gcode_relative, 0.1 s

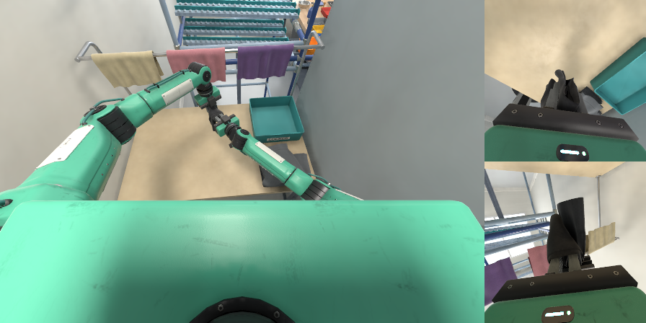R 693 127 308, 80 59 -11, -60 80 -1, 11. L 720 145 289, -4 -12 -99, 61 -79 7, 22. Base. Head 0 62. Camera 122 1 901, 47 0 -89, 0 -100 0

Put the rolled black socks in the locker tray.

T1 G91 G1 X-1.6 Y-1.0 Z0.1 A0.0 B0.0 C0.0 S18.9
T2 G91 G1 X0.0 Y0.0 Z0.0 A0.0 B0.0 C0.0 S18.4
